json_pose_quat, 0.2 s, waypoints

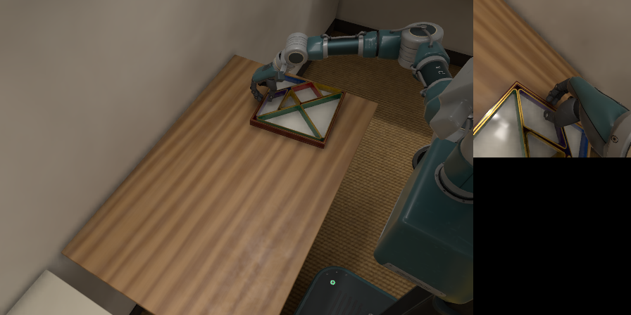R 602 -325 47, -10 0 -99, 97 21 -10, 18, tips 16 31 125, 24 64 125, 7 64 125, -10 40 66, -21 39 59. Camera 167 436 908, 35 -47 -81, -83 -56 -3
{"arm": {"position": [0.602, -0.325, 0.047], "rotation": [0.041, -0.630, -0.775, 0.030], "gripper": 0.018, "thumb": [0.016, 0.031, 0.125], "index": [0.024, 0.064, 0.125], "middle": [0.007, 0.064, 0.125], "ring": [-0.010, 0.040, 0.066], "little": [-0.021, 0.039, 0.059]}}

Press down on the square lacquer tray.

{"arm": {"position": [0.602, -0.325, 0.061], "gripper": 0.019, "thumb": [0.015, 0.030, 0.125], "middle": [0.006, 0.065, 0.125]}}
